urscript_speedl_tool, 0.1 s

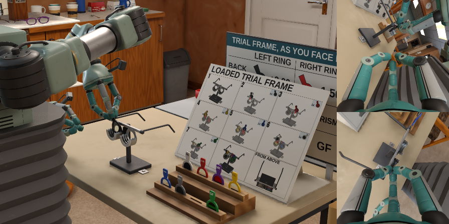R -166 482 1469, 37 85 -38, -73 1 -69, 0, tips 0 -10 146, 6 4 145, -6 4 145. L -274 530 1498, 78 11 -62, 9 -99 -6, 11, tips 0 14 147, 12 -7 146, -12 -7 146. Base. Camera 633, 0 31 95, 100 0 0

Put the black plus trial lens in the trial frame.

speedl(in_tool([-0.010, -0.002, 0.010, 0.00, 0.00, 0.00]), a=5) # right
rq_move(255) # right
set_thumb([0.000, 0.000, 0.000]) # right
set_index([0.000, 0.000, 0.000]) # right
set_middle([0.000, 0.000, 0.000]) # right
speedl(in_tool([0.000, 0.000, 0.000, 0.00, 0.00, 0.00]), a=5) # left
rq_move(234) # left
set_thumb([0.000, 0.000, 0.000]) # left
set_index([0.000, 0.000, 0.000]) # left
set_middle([0.000, 0.000, 0.000]) # left
set_base([0.000, 0.000, 0.00])
